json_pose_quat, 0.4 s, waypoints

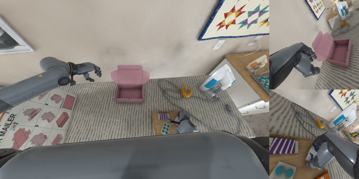R 272 -334 936, 0 -1 -100, 79 -62 1, 59, tips 17 9 123, 27 84 125, 6 85 124, -16 85 121. L 513 205 1178, 10 -11 -99, -69 71 -14, 32, tips 17 -22 124, 26 -71 124, 6 -71 125, -15 -71 121. Base. Head -5 59. Camera 118 -6 1662, 51 -4 -86, -8 -100 0
{"right": {"position": [0.272, -0.334, 0.936], "rotation": [0.005, 0.899, 0.438, -0.004], "gripper": 0.059, "thumb": [0.017, 0.009, 0.123], "index": [0.027, 0.084, 0.125], "middle": [0.006, 0.085, 0.124], "ring": [-0.016, 0.085, 0.121]}, "left": {"position": [0.513, 0.205, 1.178], "rotation": [0.026, -0.374, 0.925, -0.067], "gripper": 0.032, "thumb": [0.017, -0.022, 0.124], "index": [0.026, -0.071, 0.124], "middle": [0.006, -0.071, 0.125], "ring": [-0.015, -0.071, 0.121]}, "base": [0.000, 0.000, 0.000], "head": [-0.079, 1.032]}

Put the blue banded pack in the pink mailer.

{"right": {"position": [0.272, -0.334, 0.970], "rotation": [0.006, 0.899, 0.438, -0.005], "gripper": 0.045, "thumb": [0.017, 0.026, 0.122], "index": [0.026, 0.074, 0.124], "middle": [0.006, 0.081, 0.124], "ring": [-0.016, 0.082, 0.121]}, "left": {"position": [0.513, 0.206, 1.178]}, "head": [-0.077, 1.031]}
